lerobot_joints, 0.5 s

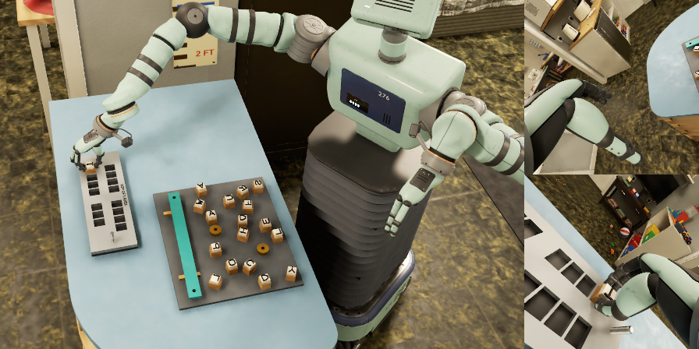R joints 101 73 -122 69 -109 39 -123, 640 -505 39, 0 0 -100, 83 -55 0, 20, tips 13 23 104, 18 55 105, 4 56 105. L joints 89 89 -37 115 125 -113 87, 484 283 336, 0 0 -100, -100 0 0, 81, tips 13 10 103, 18 -89 104, 3 -90 105. Torso joints 181. Base. Camera 1359 541 1308, -57 -39 -72, -63 77 8
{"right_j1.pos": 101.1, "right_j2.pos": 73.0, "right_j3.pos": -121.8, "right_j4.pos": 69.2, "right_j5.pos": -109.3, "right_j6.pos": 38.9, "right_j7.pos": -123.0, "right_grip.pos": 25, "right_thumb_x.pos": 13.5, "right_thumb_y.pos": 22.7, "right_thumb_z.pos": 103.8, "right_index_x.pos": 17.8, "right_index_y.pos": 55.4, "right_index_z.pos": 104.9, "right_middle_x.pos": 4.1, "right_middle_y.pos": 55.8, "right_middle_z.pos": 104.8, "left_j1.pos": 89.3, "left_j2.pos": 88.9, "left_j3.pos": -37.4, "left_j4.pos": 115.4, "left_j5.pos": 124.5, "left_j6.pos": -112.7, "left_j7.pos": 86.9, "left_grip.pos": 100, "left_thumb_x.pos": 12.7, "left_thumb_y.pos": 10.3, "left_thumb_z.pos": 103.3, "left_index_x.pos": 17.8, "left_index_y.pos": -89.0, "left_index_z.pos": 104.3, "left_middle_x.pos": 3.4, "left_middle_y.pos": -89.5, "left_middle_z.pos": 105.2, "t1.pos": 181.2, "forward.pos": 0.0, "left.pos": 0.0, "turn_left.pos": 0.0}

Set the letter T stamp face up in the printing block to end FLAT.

{"right_j1.pos": 100.8, "right_j2.pos": 73.0, "right_j3.pos": -121.8, "right_j4.pos": 69.2, "right_j5.pos": -109.5, "right_j6.pos": 38.7, "right_j7.pos": -122.6, "right_grip.pos": 7, "right_thumb_x.pos": 14.8, "right_thumb_y.pos": 41.5, "right_thumb_z.pos": 97.3, "right_index_x.pos": 17.1, "right_index_y.pos": 43.9, "right_index_z.pos": 101.4, "right_middle_x.pos": 4.2, "right_middle_y.pos": 49.1, "right_middle_z.pos": 102.1, "left_j1.pos": 89.3, "left_j2.pos": 88.9, "left_j3.pos": -37.3, "left_j4.pos": 115.5, "left_j5.pos": 124.6, "left_j6.pos": -112.7, "left_j7.pos": 86.9, "left_grip.pos": 100, "left_thumb_x.pos": 12.7, "left_thumb_y.pos": 10.3, "left_thumb_z.pos": 103.3, "left_index_x.pos": 17.8, "left_index_y.pos": -89.0, "left_index_z.pos": 104.3, "left_middle_x.pos": 3.4, "left_middle_y.pos": -89.5, "left_middle_z.pos": 105.2, "t1.pos": 181.2, "forward.pos": 0.0, "left.pos": 0.0, "turn_left.pos": 0.0}
